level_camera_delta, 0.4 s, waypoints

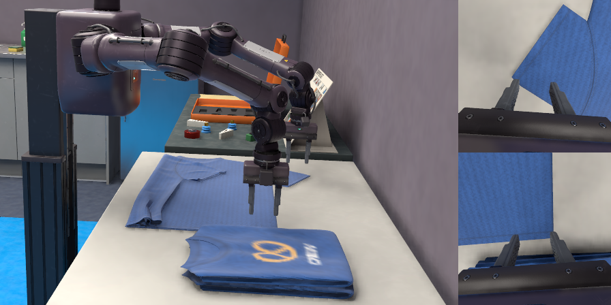R 111 529 1453, 0 100 0, 100 0 -4, 50. L 249 527 1948, 0 100 0, -100 0 3, 50. Base. Camera 1387, 1 26 97, 100 -4 0

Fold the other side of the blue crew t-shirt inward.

R512519498500500500500 L520520499500500500500 B500500500
